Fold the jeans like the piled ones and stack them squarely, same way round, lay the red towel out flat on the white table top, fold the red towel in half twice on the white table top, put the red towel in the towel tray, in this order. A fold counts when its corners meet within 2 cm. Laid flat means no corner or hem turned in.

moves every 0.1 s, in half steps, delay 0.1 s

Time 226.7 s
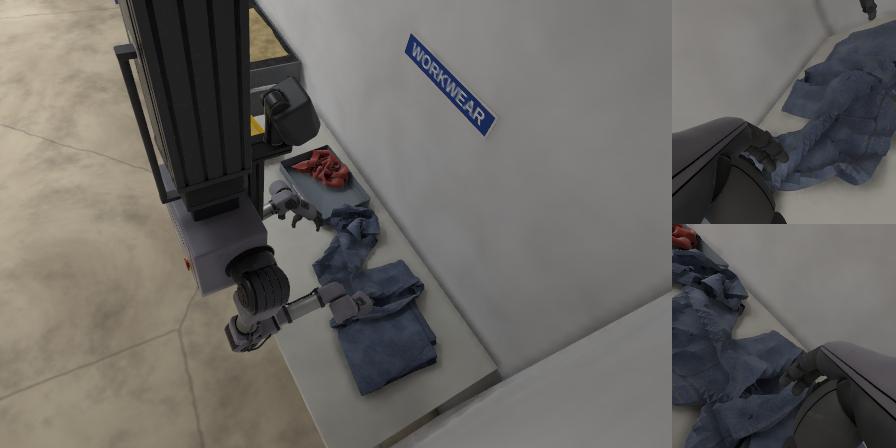C555 R569858399504600504572495569083t515498624i525596626m505596625r485595622l462595607e473816354 L521858486505600500400505503083t515503624i525405626m505404625r485404622l462407608e432816436

B459487500
B471491500
B486496500
hold
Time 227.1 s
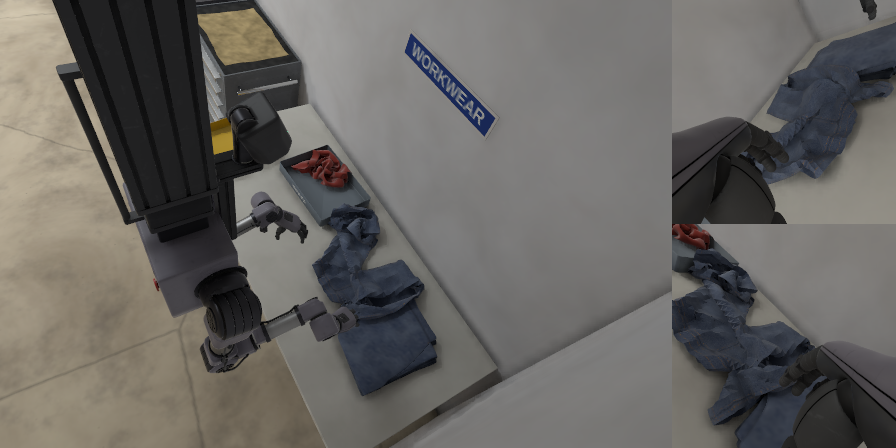C555 R559858388504600504572495569083t515498624i525596626m505596625r485595622l462595607e464816344 L511858474505600500400505503083t515503624i525405626m505404625r485404622l462407608e423816427

hold
hold
hold
hold
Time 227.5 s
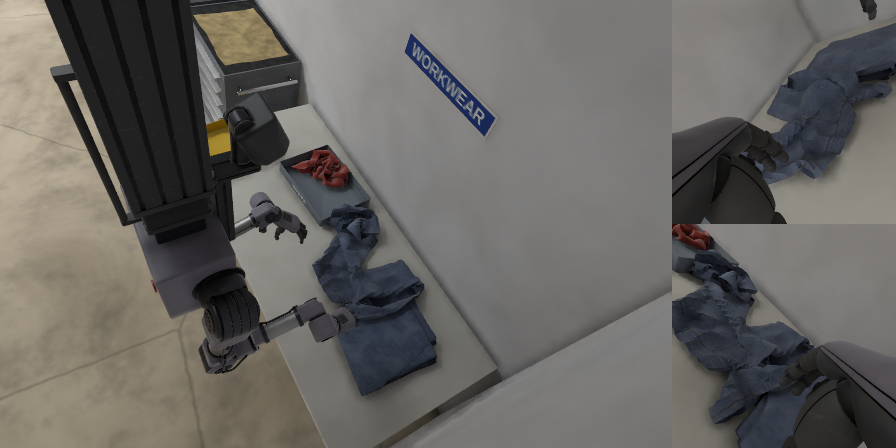C555 R559858388504600504572494569083t515498624i525596626m505596625r485595622l462595607e464816344 L511858475505600500400505503083t515503624i525405626m505404625r485404622l462407608e423816427

hold
B501498500
B505489500
B512476500
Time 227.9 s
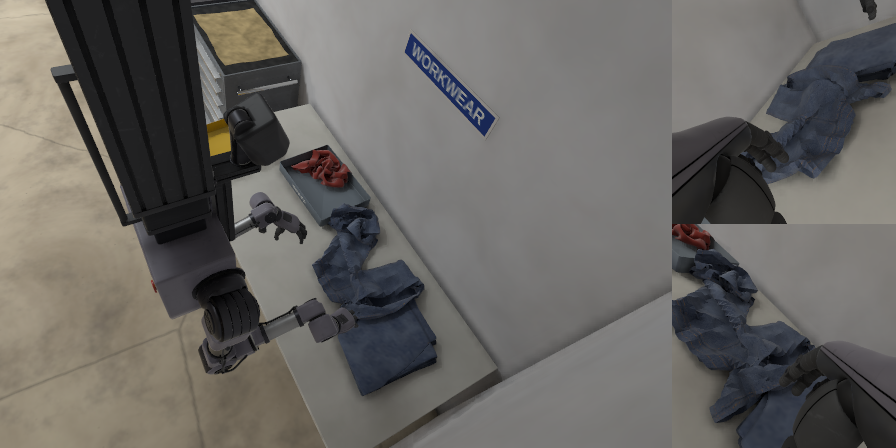C555 R559858388504600504572494569083t515498624i525596626m505596625r485595622l462595607e464816344 L511858474505600500400505503083t515503624i525405626m505404625r485404622l462407608e423816427

B518462500
B521454500
B522453500
B519459500
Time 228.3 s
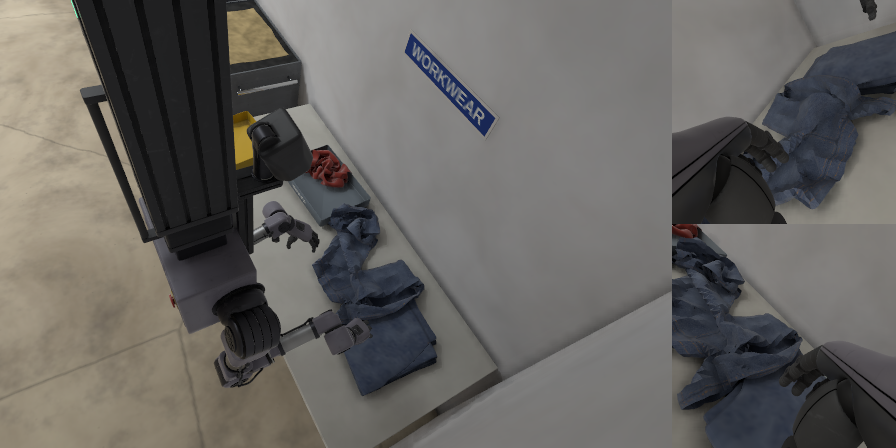C555 R573858377504600504572494569083t515498624i525596626m505596625r485595622l462595607e476816335 L526858464505600500400505503083t515503624i525405626m505404625r485404622l462407608e435816418

B513472500
B506486500
hold
hold
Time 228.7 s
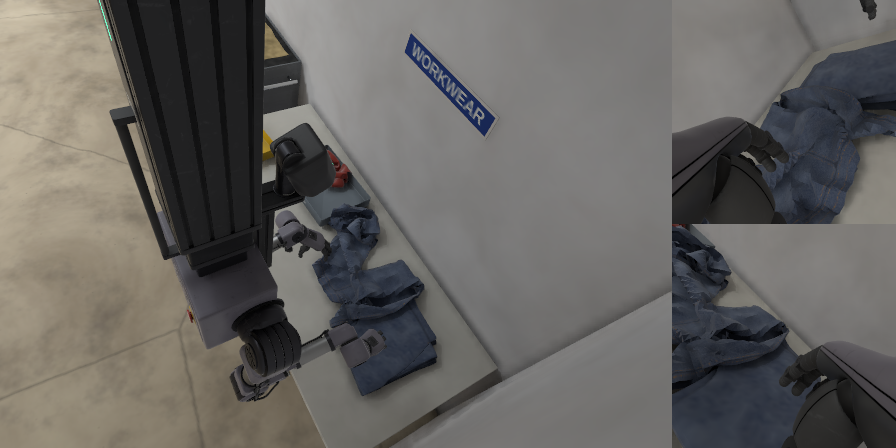C555 R583858370504600504572494569083t515498624i525596626m505596625r485595622l462595607e488816326 L535858457505600500400505503083t515503624i525405626m505404625r485404622l462407608e447816409

hold
hold
hold
hold
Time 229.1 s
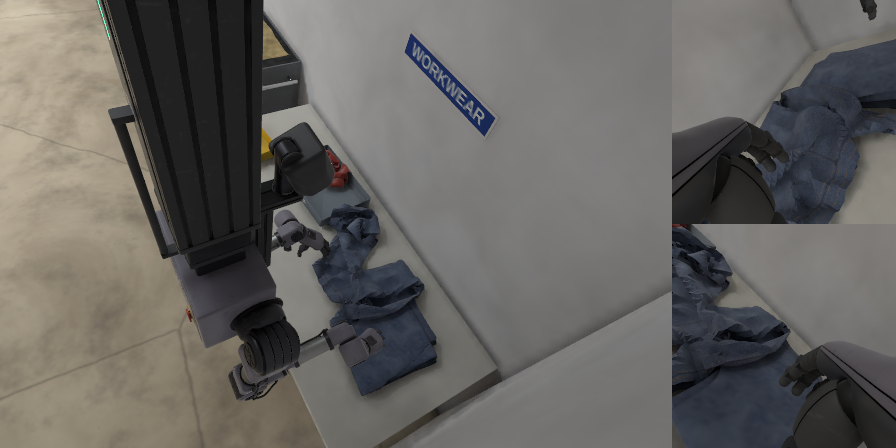C555 R582858371504600504572494569083t515498624i525596626m505596625r485595622l462595607e487816327 L535858457505600500400505503083t515503624i525405626m505404625r485404622l462407608e446816410

L502520508501494494500t500496500i500503500m500503500r500503500l500502501
L507538516501486489500t500494501i500502500m500501500r500504500
L507550520501482487500t500483501i499508501m500505500
L509548521502482485500t500499500i500502500m500502500
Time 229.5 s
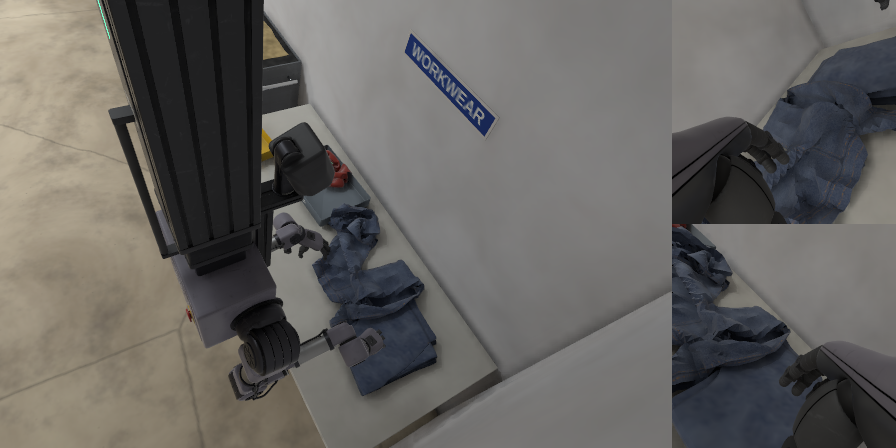C555 R582858371504600504572494569083t515498624i525596626m505596625r485595622l462595607e487816327 L536863460510600501401510497076t515498625i525407626m505406625r485407622l463409608e445816410

L509548521503484486500t500493500i500504500m500503500
L509550521503484486500t500507499i500498499m500499500
L509548521503482486500m500499500
L509548521503482486500m500499500
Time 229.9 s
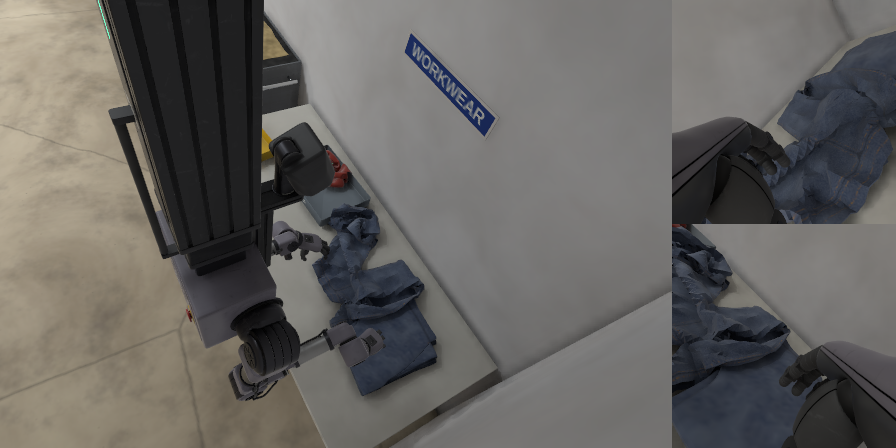C555 R582858371504600504572494569083t515498624i525596626m505596625r485595622l462595607e487816327 L538873464519598504403520486070t515494625i524410625m505408625r485408622l463409608e443817412

L510548519502482485500i500499500
L510548519502484485500
L510550515503490490500
L511550509502496497500
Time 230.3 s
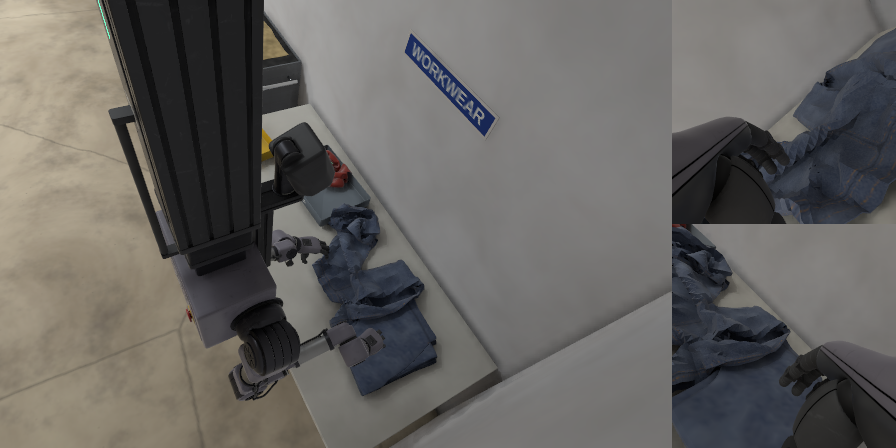C555 R582858371504600504572494569083t515498624i525596626m505596625r485595622l462595607e487816327 L541883468529595508408530475075t515498624i525408625m505408625r485408622l463409608e443817414

L512550507
L510546506
L507528504
L503512502
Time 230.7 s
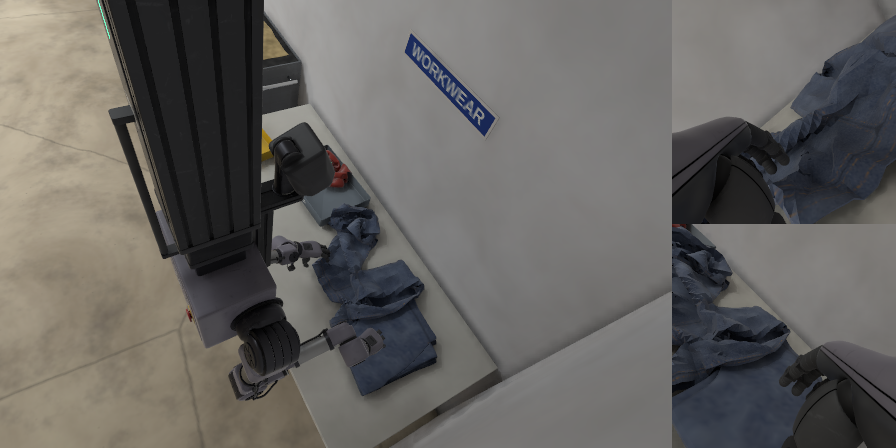C555 R582858371504600504573494569083t515498624i525596626m505596625r485595622l462595607e487816327 L543893470529595509408531474075t515498624i525408625m505408625r485408622l463409608e449817418

hold
hold
hold
L500504500
L500510500
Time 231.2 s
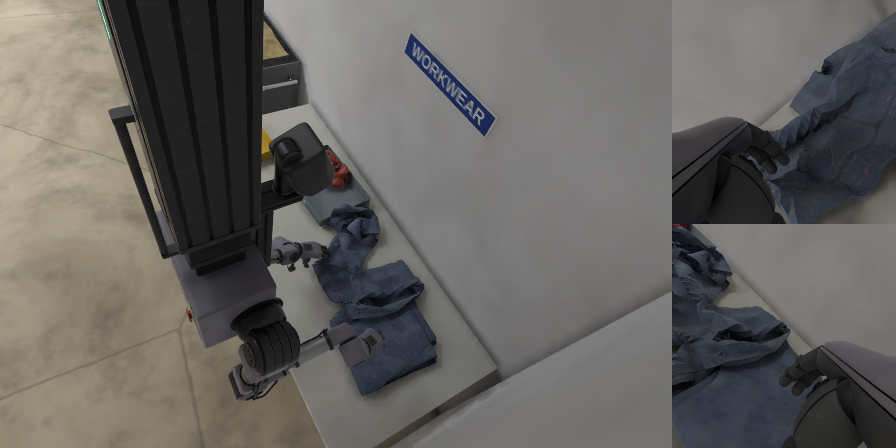C555 R582858371504600504572494569083t515498624i525596626m505596625r485595622l462595607e487816327 L543894470529595509408531474075t515498624i525408625m505408625r485408622l463409608e450817418

L502512501
L503512502
L503510502
L502510501
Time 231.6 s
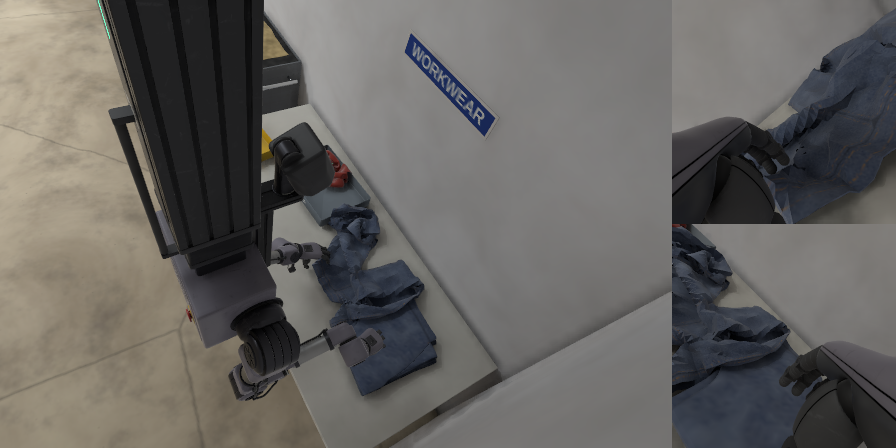C555 R582858371504600504572494569083t515498624i525596626m505596625r485595622l462595607e487816327 L544896470529595509408531474075t515498624i525408625m505408625r485408622l463409608e451817419

L502512501
L503512499
L504512500
L503512502
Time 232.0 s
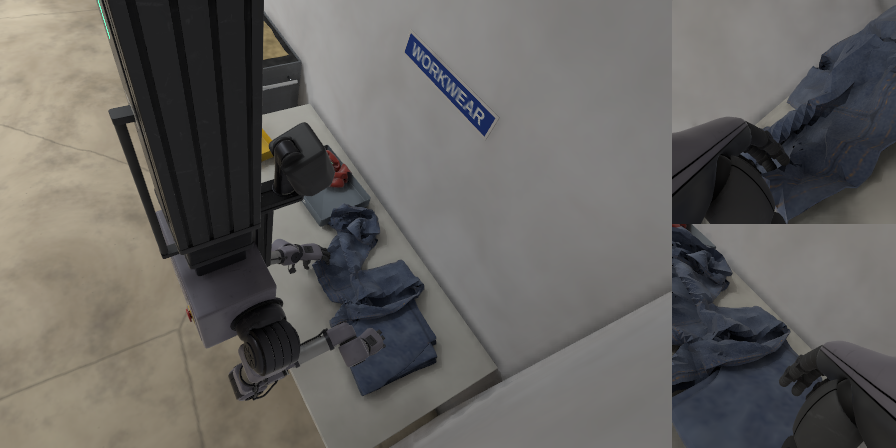C555 R582858371504600504572494569083t515498624i525596626m505596625r485595622l462595607e487816327 L544898470529595509408531474075t515498624i525408625m505408625r485408622l463409608e452817420

L502512501500498500500
L497500498500500500500
Lt498498501
hold
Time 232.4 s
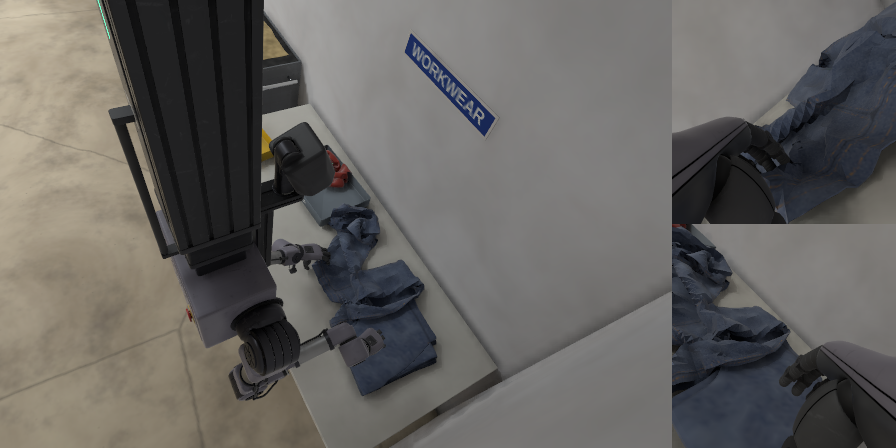C555 R582858371504600504572494569083t515498624i525596626m505596625r485595622l462595607e487816327 L544899470528596508408529474075t516498624i525408625m505408625r485408622l463409608e453817421

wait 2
Lt499499500
Lt499498500i500504500m500504500r500503500l501503501
Lt500497500i499506500m500505500r500505500l501504501
Lt500497500m500505500l501504501
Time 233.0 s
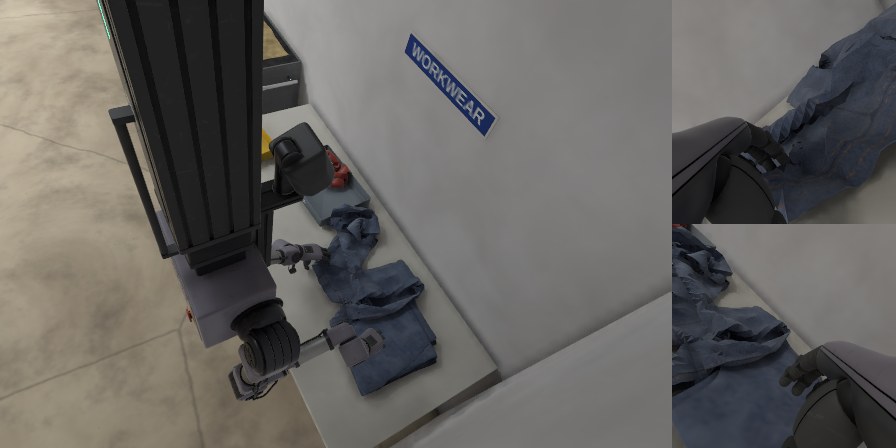C555 R582858371504600504572494569083t515498624i525596626m505596625r485595622l462595607e487816327 L544899470529595509408530474074t515498625i524409625m505408625r485409622l463410609e453817421

Lt500497500i499506500m500505500r500505500l501505500
Lt500497500i499505500m500505500r500505500l501505500
Lt500497500i499505500m500505500r500505500
Lt500497500i500505500m500505500r500505500l501504500
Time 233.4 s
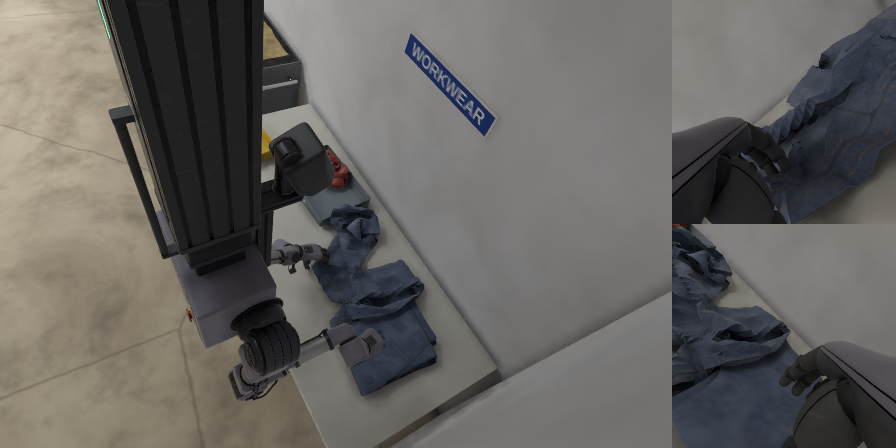C555 R582858371504600504572494569083t515498624i525596626m505596625r485595622l462595607e487816327 L544899470529595509408530474063t515494625i524417625m505415625r486415622l464417610e453817421

Lt500497500i500505500m500505500r500505500l501504500
Lt500496500i500505500m500505500r500505500l501504500
Lt500496500i500505500m500505500r500505500l501504500
Lt500496500i500505500m500505500r500505500l501504500
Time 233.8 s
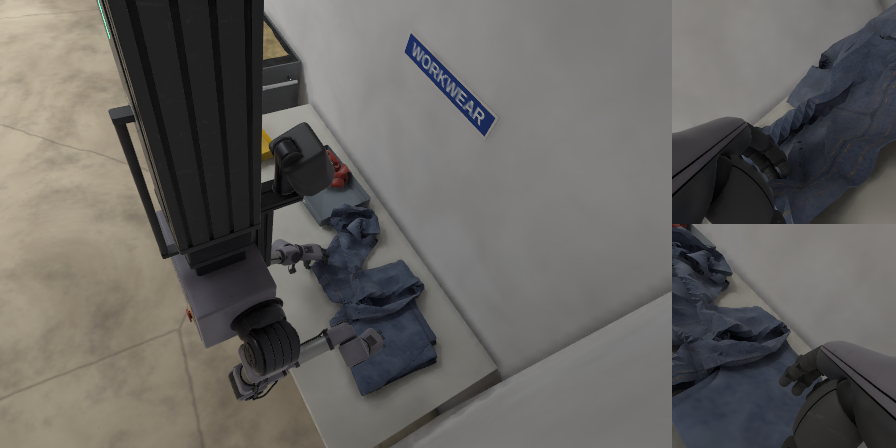C555 R582858371504600504572494569083t515498624i525596626m505596625r485595622l462595607e487816327 L544899470529595509408530474053t515491625i523423625m505421625r486421622l465422610e453817421

Lt500495500i500505500m500505500r500505500l501504500
Lt500495500i500505500m500505500r500505500l501504500
Lt500495500i500505500m500505500r500505500l501504500
Lt500495500i500505500m500505500r500505500l501504500
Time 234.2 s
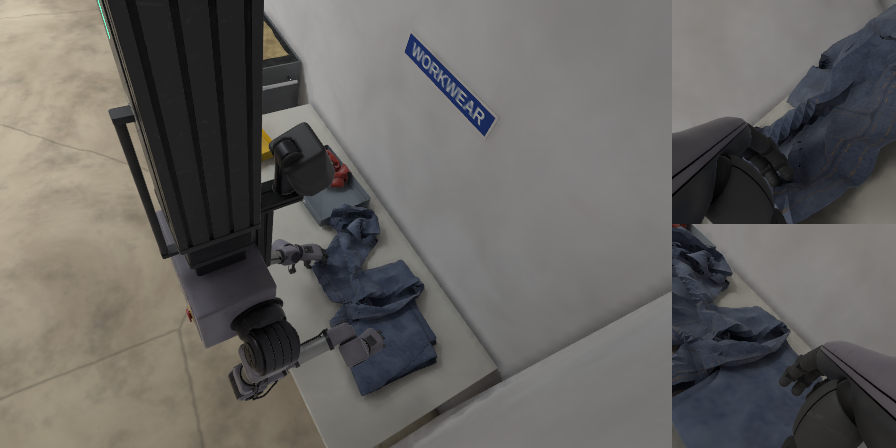C555 R582858371504600504572494569083t515498624i525596626m505596625r485595622l462595607e487816327 L544899470529595509408531474042t515486625i523429625m505427625r487427622l466427610e453817421

Lt500494500i500505500m500505500r500506500l501505500
Lt500494500i500505500m500506500r501506500l501505500
Lt500494500i500505500m500506500r501506500l501505500
Lt500494500i500505500m500506500r501506500l501505500
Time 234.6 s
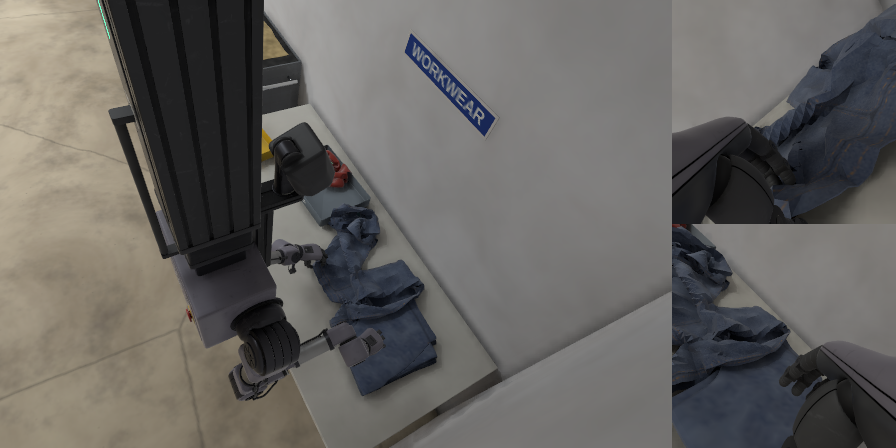C555 R582858371504600504572494569083t515498624i525596626m505596625r485595622l462595607e487816327 L544899470529595509408531474029t515479625i522436625m505434626r488434622l468433610e453817421

Lt500493499i500505500m500506499r501506500l501506500
Lt500493499i500505500m500507499r501506500l501506500
Lt500494500i499506500m500507499r501506499l501506500
Li499506500m500506500r501506499l501506500
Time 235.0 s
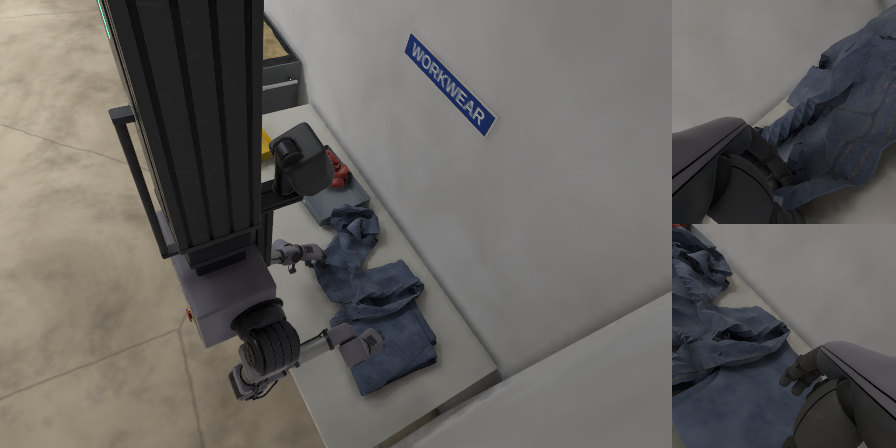C555 R582858371504600504572494569083t515498624i525596626m505596625r485595622l462595607e487816327 L544899470529595509408531474017t516472624i521441626m505439626r488441622l469440610e453817421

Lt499495500i499506500m500506500r501506500l501506500
Lt499494499i499506499m500506499l501506500
Lt500493500i499507499m500507499r500505500l501506500
Lt500494500m500507499r500505500
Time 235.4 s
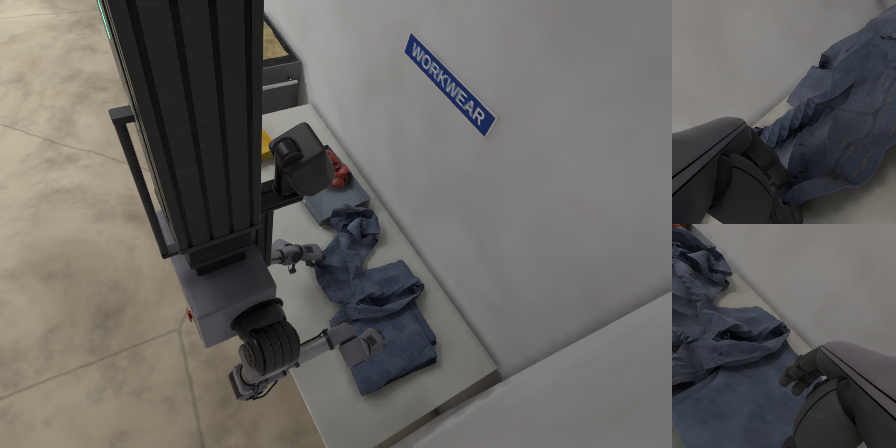C555 R582858371504600504572494569083t515498624i525596626m505596625r485595622l462595607e487816327 L544899470529595509408531474006t515467625i521448626m505445626r489448622l471447610e453817421

Lt500494500m500507499l501503499
Lt500496499i500502500m500503499
Lt502482494i499509497m500506497
Lt503469486i499517492m500510494
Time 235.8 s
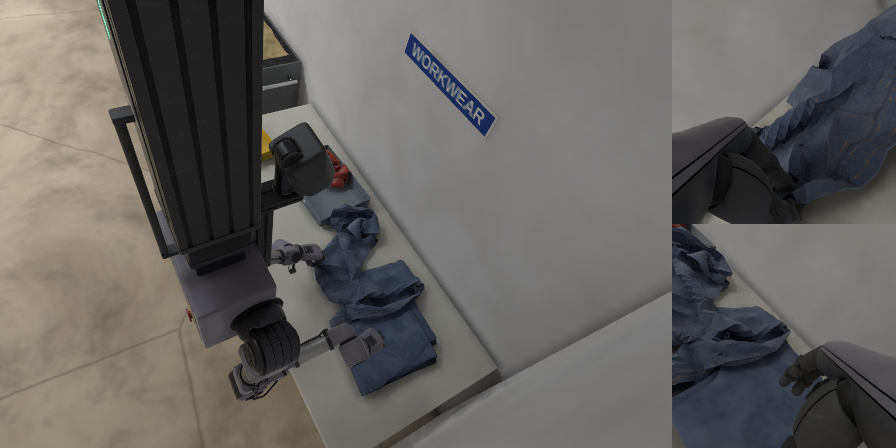C555 R582858371504600504572494569083t515498624i525596626m505596625r485595622l462595607e487816327 L544899470529595509408531474001t515465626i521450625m505449627r489452622l472452609e453817421

Lt505461480i498522489m500512493
hold
L500498500
L502480501
L504460500499502502500
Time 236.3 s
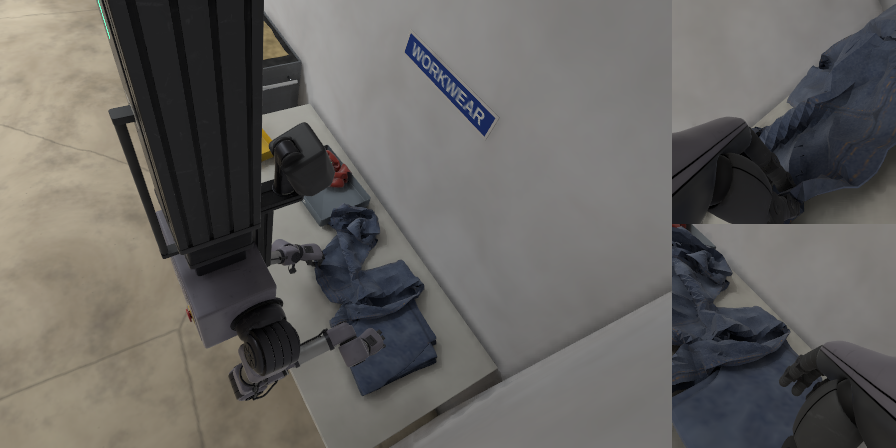C555 R582858371504600504572494569083t515498624i525596626m505596625r485595622l462595607e487816327 L544898470529595509408530474000t515461624i521450625m505449626r489453622l472452609e453817421

L506448501500504504500
L505444503500504504500
L504444505500504504500
L504444505498506503500
